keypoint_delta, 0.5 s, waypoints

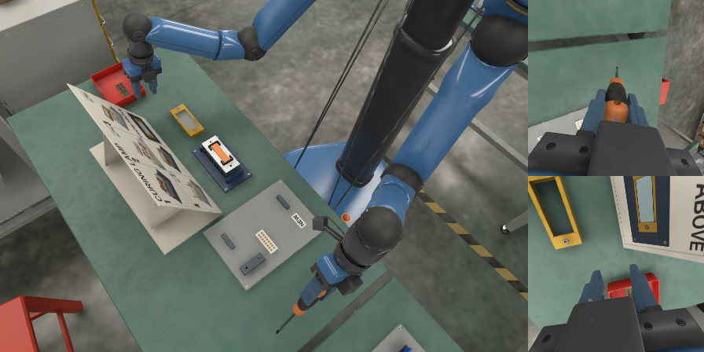R -312 904 775, -12 99 -9, -78 -14 -61, 40. L 145 794 161, -37 87 -32, -82 -47 -32, 31. Base. Camera 1824, 5 88 48, 100 -5 0

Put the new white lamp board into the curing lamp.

R631498347502500499502501499 L500500500525514510475485490 B500500500
